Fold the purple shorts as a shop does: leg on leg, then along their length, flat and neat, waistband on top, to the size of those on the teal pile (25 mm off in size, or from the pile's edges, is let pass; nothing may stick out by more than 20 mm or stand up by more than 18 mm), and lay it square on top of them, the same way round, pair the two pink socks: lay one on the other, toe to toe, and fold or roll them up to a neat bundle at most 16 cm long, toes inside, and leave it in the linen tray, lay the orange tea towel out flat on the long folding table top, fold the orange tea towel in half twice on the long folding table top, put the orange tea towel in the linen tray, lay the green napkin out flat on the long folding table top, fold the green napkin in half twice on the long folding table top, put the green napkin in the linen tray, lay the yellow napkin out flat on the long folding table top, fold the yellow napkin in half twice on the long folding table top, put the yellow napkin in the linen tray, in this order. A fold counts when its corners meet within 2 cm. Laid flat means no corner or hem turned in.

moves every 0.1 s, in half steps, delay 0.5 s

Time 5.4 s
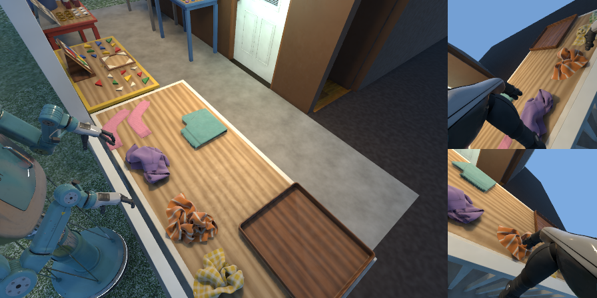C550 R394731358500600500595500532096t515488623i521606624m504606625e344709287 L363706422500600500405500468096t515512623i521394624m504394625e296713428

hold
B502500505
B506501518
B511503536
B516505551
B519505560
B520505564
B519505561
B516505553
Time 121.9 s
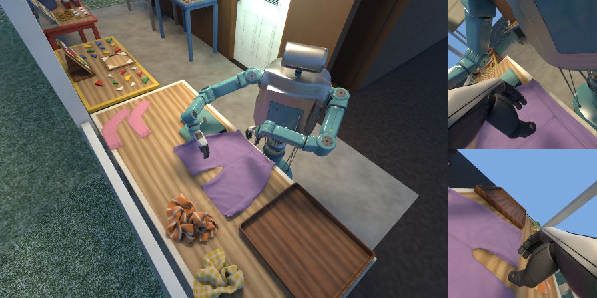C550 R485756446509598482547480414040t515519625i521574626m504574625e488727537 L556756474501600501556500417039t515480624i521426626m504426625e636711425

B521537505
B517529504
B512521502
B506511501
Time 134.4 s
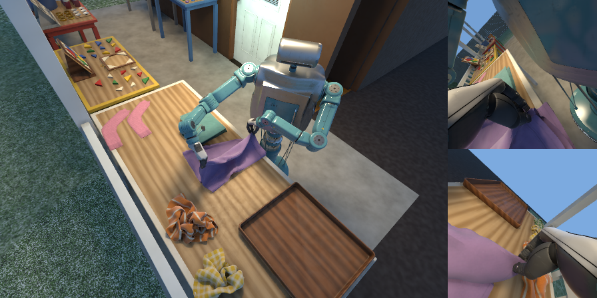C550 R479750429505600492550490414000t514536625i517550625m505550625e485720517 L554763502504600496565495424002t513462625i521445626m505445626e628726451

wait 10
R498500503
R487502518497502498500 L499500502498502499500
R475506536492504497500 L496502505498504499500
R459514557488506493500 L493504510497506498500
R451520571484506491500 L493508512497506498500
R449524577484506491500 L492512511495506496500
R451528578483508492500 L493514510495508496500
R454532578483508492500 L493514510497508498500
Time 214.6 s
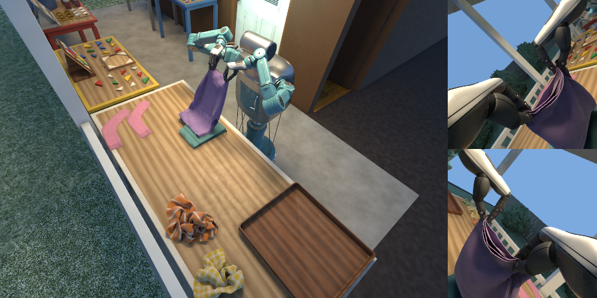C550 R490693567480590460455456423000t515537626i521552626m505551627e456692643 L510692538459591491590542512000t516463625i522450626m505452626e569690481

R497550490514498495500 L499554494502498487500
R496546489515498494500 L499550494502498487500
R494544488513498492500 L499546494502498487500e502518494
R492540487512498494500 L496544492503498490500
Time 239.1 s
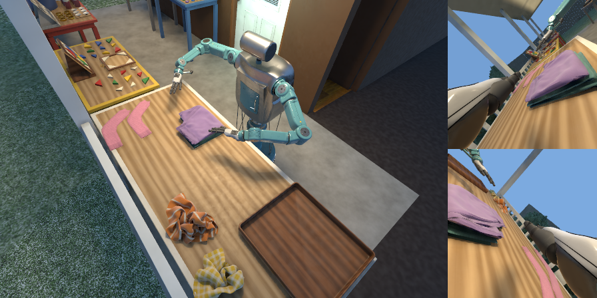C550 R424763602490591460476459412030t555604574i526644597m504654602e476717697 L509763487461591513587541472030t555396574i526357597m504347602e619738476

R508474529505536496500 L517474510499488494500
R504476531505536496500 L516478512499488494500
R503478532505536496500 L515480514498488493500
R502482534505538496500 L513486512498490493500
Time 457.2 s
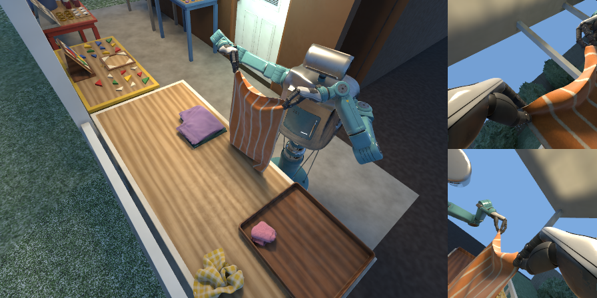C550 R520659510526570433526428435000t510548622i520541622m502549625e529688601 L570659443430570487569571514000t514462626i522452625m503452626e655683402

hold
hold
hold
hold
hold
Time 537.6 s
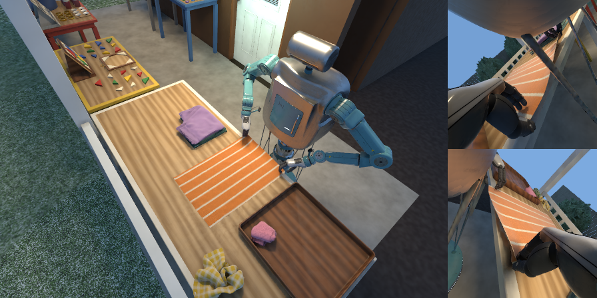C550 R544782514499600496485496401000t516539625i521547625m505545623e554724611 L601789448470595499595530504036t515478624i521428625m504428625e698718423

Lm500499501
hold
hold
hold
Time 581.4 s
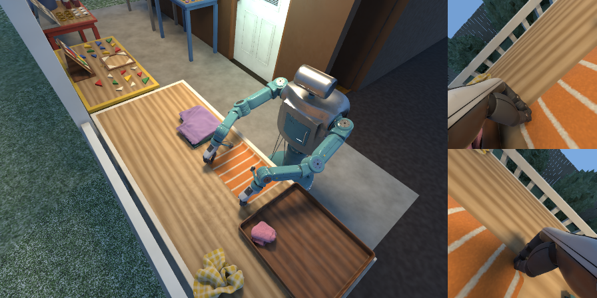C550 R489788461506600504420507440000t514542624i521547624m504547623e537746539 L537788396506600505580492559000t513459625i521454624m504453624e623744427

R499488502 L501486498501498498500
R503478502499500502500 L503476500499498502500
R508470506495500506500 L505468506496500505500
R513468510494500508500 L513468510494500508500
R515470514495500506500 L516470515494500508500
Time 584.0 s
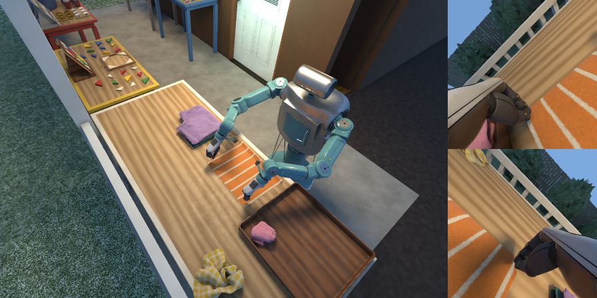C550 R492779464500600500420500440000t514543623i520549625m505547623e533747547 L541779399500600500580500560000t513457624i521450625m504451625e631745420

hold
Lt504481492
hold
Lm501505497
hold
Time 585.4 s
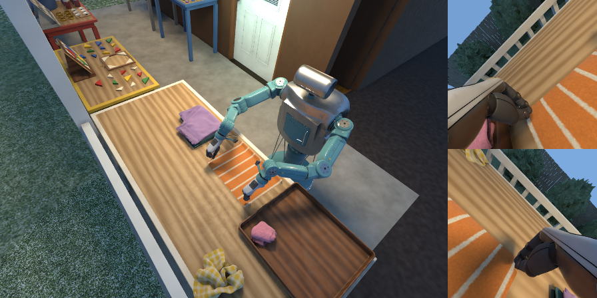C550 R492779464500600500420500440000t514543623i520549625m505547623e533747547 L541779399500600500580500560000t514452623i524454624m504450625e631745420

Lt503499500i500501499m500503499
Lt503499500m500502499
Lt503501501i500498501
Lt503501501m501501499
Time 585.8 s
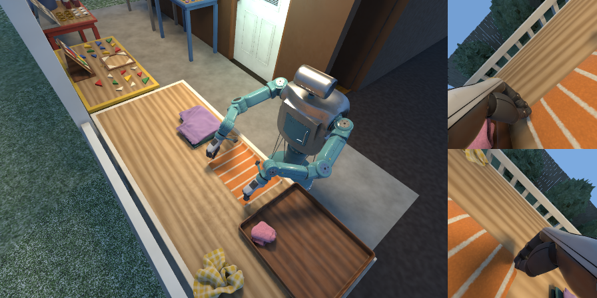C550 R492779464500600500420500440000t514543623i520549625m505547623e533747547 L541779399500600500580500560000t512451623i521452625m504449626e631745420

Lt503500500
Lt503499500i499501500m500502499
Lt503497498i499503498m500504498
Lt504492497i499507497m500506497
Lt504488495i499509496m501507497
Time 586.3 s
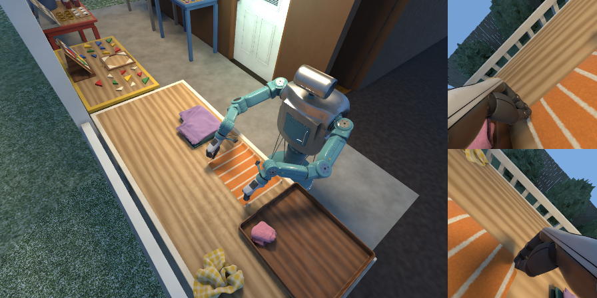C550 R492779464500600500420500440000t514543623i520549625m505547623e533747547 L541779399500600500580500560000t512453623i521452625m504449626e631745420

Lt505483493i498512495m501508496
Lt504487495i498509496m501507497
Lt504490496i499507497m501506497
Lt505494498i500505498m501505497
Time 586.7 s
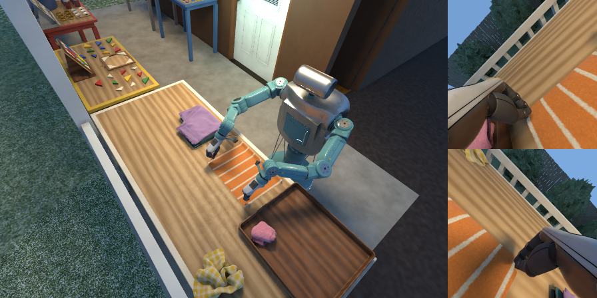C550 R492779464500600500420500440000t514543623i520549625m505547623e533747547 L541779399500600500580500560000t512452623i522452625m503449626e631745420

hold
Lt504492497m501506497
Li499507497
Lt504491497
hold
Lt504492497i500506497
Lt504493497i500505498
Li499506498
Lt504490496i499507497
Lt504492497i499507497
Lt504493498i499505498
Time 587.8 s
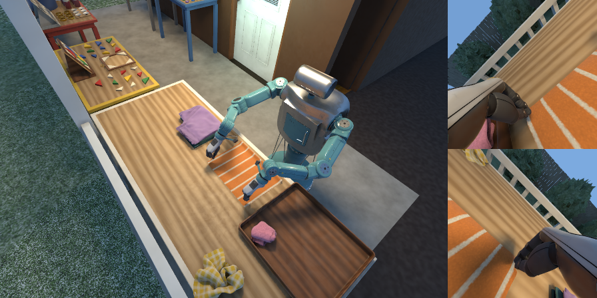C550 R492779464500600500420500440000t514543623i520549625m505547623e533747547 L541779399500600500580500560000t512451623i521452624m504448626e631745420

Lt504491496i498506497
Lt504492497i499506497
Lt504493497i499505497
Lt505489495i499508496m500507496
Lt505487494i498509496m500508496
Lt505485493i498510495m501509495
Lt505486494i499510496
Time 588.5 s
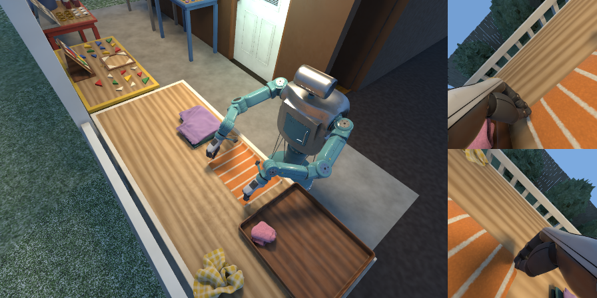C550 R492779464500600500420500440000t514543623i520549625m505547623e533747547 L541779399500600500580500560000t512451622i521453624m504448626e631745420

hold
hold
Lt505489496i499507497m501508496
Lt504491496i498506497
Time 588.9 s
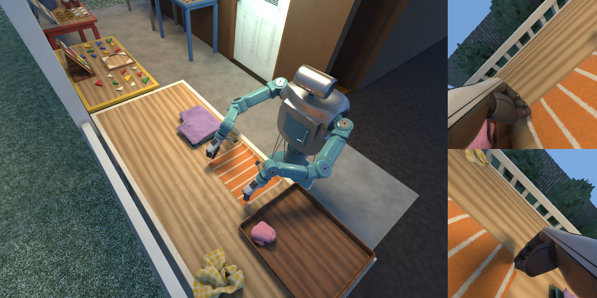C550 R492779464500600500420500440000t514543623i520549625m505547623e533747547 L541779399500600500580500560000t511451622i519453624m503448626e631745420

Lm500507496
Lt504491496i498506497
Lt504488495i498508496m501508496
Lt505487494i499509496m501508496
Lt505486494i499509496m501509496
Lt505487494
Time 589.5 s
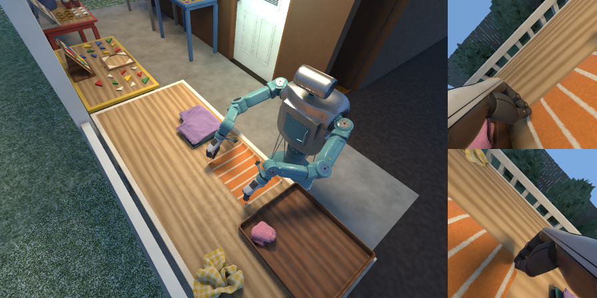C550 R492779464500600500420500440000t514543623i520549625m505547623e533747547 L541779399500600500580500560000t512450622i521454624m504448626e631745420

Lt504490496i498506497m501508496
Lt504491496i499506497m502507496
hold
Lt505489496i499507497m501508496
Lt505486493i498509495m501509495
Lt505487494i498508496
Lt504489495m501508496
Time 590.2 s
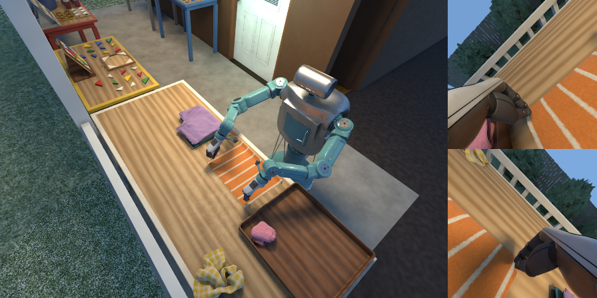C550 R492779464500600500420500440000t514543623i520549625m505547623e533747547 L541779399500600500580500560000t512450622i521454624m503448626e631745420

Lt505484493i499510495m500510495
hold
Lt506486494i499509496
Lt506489496i501507497m502508496
Lt506490496i501506497
Lt506492497i500505498
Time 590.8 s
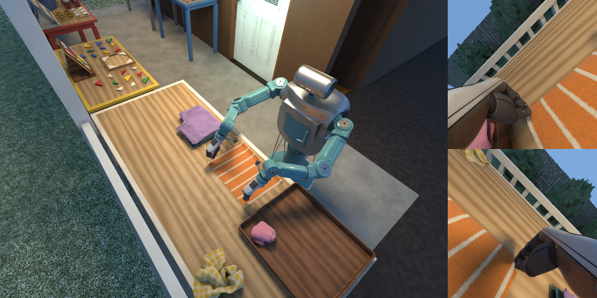C550 R492779464500600500420500440000t514543623i520549625m505547623e533747547 L541779399500600500580500560000t512450622i521454623m504447626e631745420

Lt505491496i499506497
Lt505490496
Lt505491496
Lt505489495i498507497
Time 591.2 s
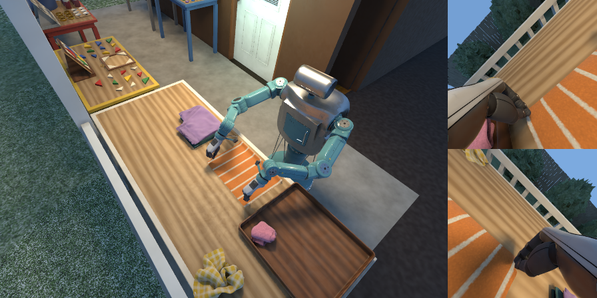C550 R492779464500600500420500440000t514543623i520549625m505547623e533747547 L541779399500600500580500560000t512450622i521454624m503447626e631745420

Lm501509496
hold
Lt505490496i500507497m501508496
Lt505492497i500505498
hold
Lt505493497m502507496
hold
Lt505492497
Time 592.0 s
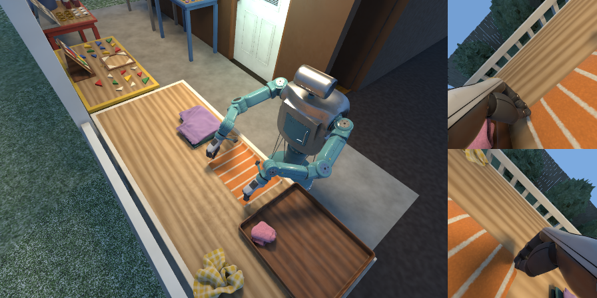C550 R492779464500600500420500440000t514543623i520549625m505547623e533747547 L541779399500600500580500560000t511450622i520454624m503447626e631745420

Lt505488495i500508496m501509495
hold
Li499508496
Lt505487494m501509495
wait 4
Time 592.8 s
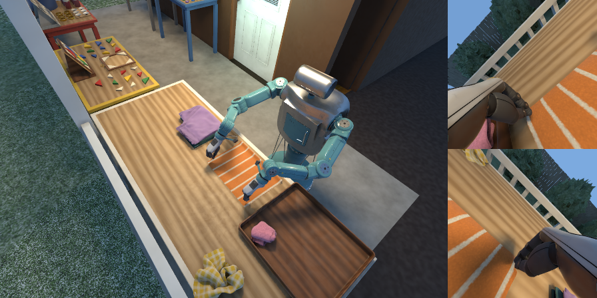C550 R492779464500600500420500440000t514543623i520549625m505547623e533747547 L541779399500600500580500560000t513449622i522456623m503447626e631745420

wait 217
R500504497502500497500t504520491i500487494m500496498 L498504499502500497500t504489495i498506497m501508496
R499510494504500495500t503507496i500499498m499505500 L496510499504500495500t503502499i499497500m501500498
R500516490506500492500t502491500i502512500m499516502 L493516500506500492500t503518502i500484502m500490500
R501520488506500489500t502484502i503516501m499519503 L493518500507500490500t503523503i501482503m500485501
R501520488507500488500t501484502i501515501m500514501 L491520498508500489500t503523504i501484502m500490500
R501518488507500490500i501508501m500506500 L493522500507500490500i500487501m500494499
R500514490506500492500 L496516499506500492500
R500512493505500494500 L497510498504500495500
R500506497 L497504500502500497500
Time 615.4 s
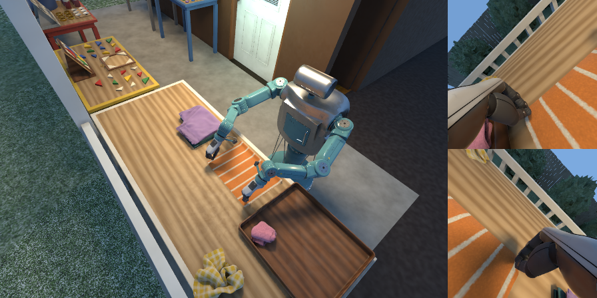C550 R492781463504600504420506440002t515540623i520555624m504558625e535745543 L540781399505600504580494560000t511453620i521452622m504441626e627744423

L499502502
hold
hold
hold
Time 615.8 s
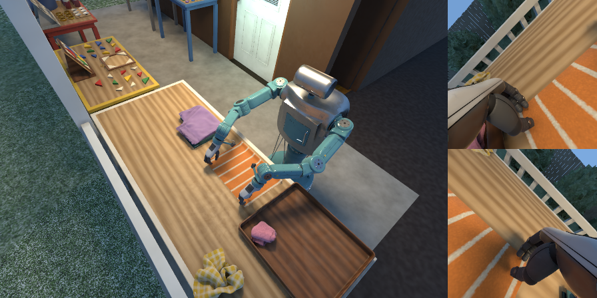C550 R493785461512599508421514440026t515527624i521567626m504567625e538743537 L539785398511599509579486559025t515473624i522434625m504433625e622742427

R500502500 L500504500
R500508497 L500508500
R500512497 L500510500
R500512497 L500512500
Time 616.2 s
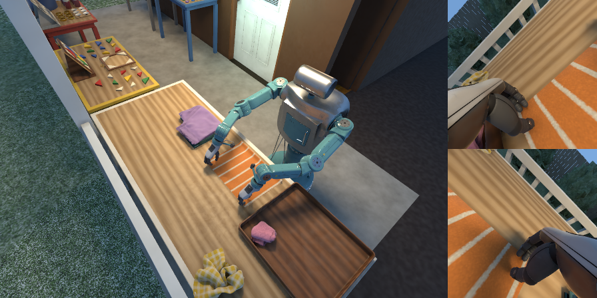C550 R493785461512599509421515440026t515526624i521567626m504567625e538743536 L539785399512599509579485559026t515473624i522433625m504432625e622741427

R497512498500502500500 L502514501499500502500
R497514498 L502514501
R500500500500500500500i500502500 L500500500501500498500
Ri500503500m500502501 Lm501500500
Ri500503500 Li499499501
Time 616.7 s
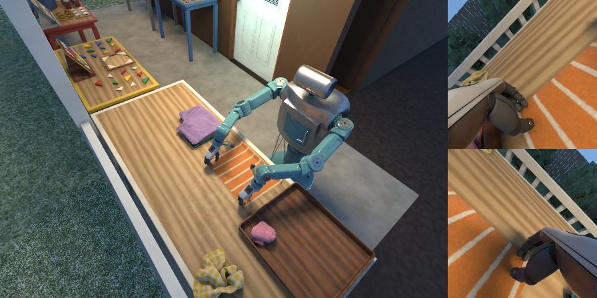C550 R493787460512599509421515440026t515526624i521567626m504567625e538744536 L539787399512599509579485559026t515473624i522433625m504432625e622742428

hold
L501500498
Li500499500
R500500500m501501500
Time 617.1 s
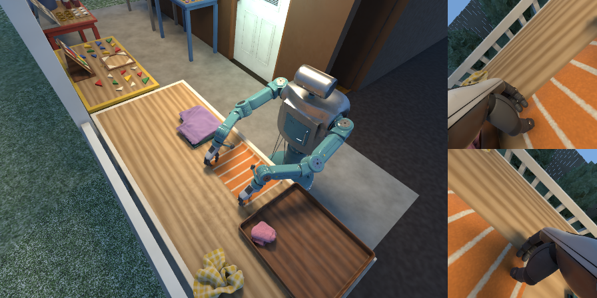C550 R493787460512599508421515441025t515526624i521566625m504567625e539744536 L539788399512599509579485559025t515473624i522433625m504433625e622743428

L500502500499500502500
R500502500i499500500
hold
R500504500 L500502500i500498500
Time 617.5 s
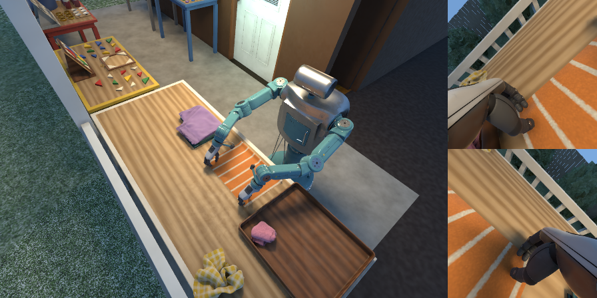C550 R493787460512599508421515441027t515526624i521568625m504567625e539744536 L539787399512599509579485559026t515473624i521433626m505433625e622742428

Ri501500500m499500500
L500504500
hold
hold
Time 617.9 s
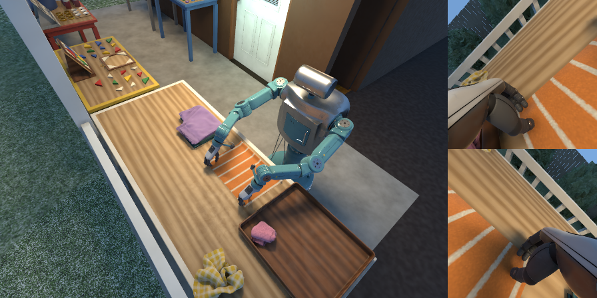C550 R493787460512599508421515441027t515526624i521567625m505568625e539744536 L539787399511599509579486559026t515473624i521433625m505433625e623743427

Ri500500501 Li501499501
R498502499 L498502499
R495504496 L495504496501500498500i501498501
R492504494502500501500 L492504494i500498501
R489504492 L489504492
R487504490i500503500 L489504492i500497501
R489504492501500498500i500504500 L489504492
R489504492 L489504492i500495500
R489504492i500504501 L489506492501500498500
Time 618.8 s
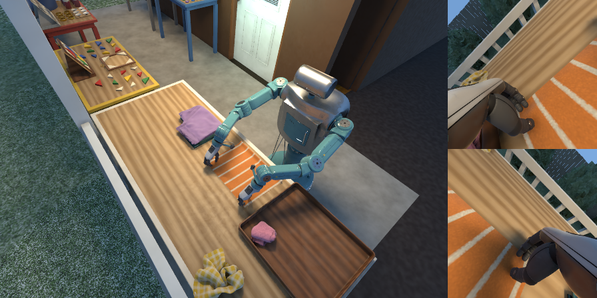C550 R492787460512599508421515441025t515526624i521565626m504567625e539743534 L538788398511599509579485559025t515473624i522434625m505433625e621742428

R490504493i500504501m501501501 L490504493
R494504495 L492504497i500495501
Ri500504501
Ri500504501 L498504499
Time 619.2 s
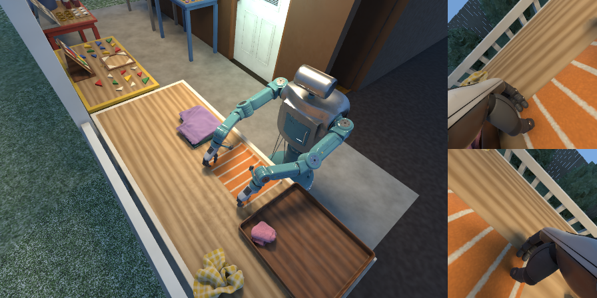C550 R490788458512599509421515441025t515526624i521566625m504567625e542739529 L536787397511599509579485559025t515473624i521434626m505433625e617739432

Ri500505501
Li500496501
Rm499501500
R499506502500500503500 L498506499499500502500
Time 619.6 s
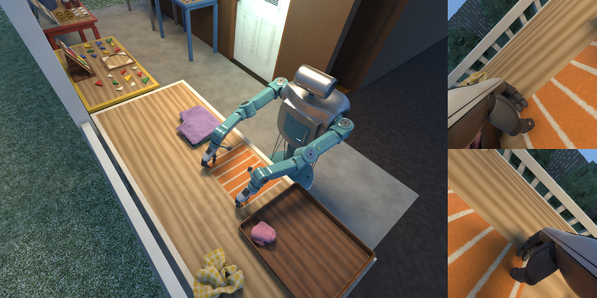C550 R489788457512599509421515441026t515526624i521566625m505567625e544737526 L535788396512599510579484559026t515473624i521433625m505433625e613735437

R499506502498500506500 L500508500495500506500
R499508502494500508500 L503508500492500507500
R500508500494500508500 L504508501492500507500
R502508501494500508500 L502508501494500508500i500497501
R502508501494500508500i501503501 L502508501493500510500
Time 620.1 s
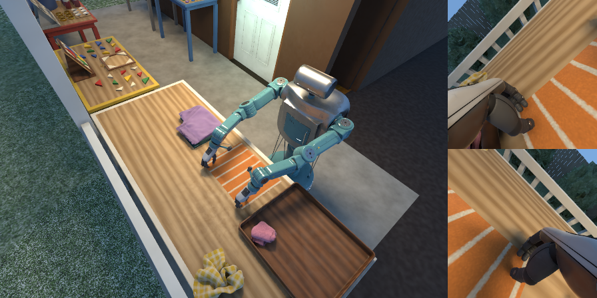C550 R488787457511599509421514441027t515526624i521568625m504567625e544737527 L534787395511599510579485559026t515473624i521432625m505433625e613735436

R502506501495500506500 L500508500495500506500
R499506502i501503500 Li500498501
L500506500
R498506499i500502500
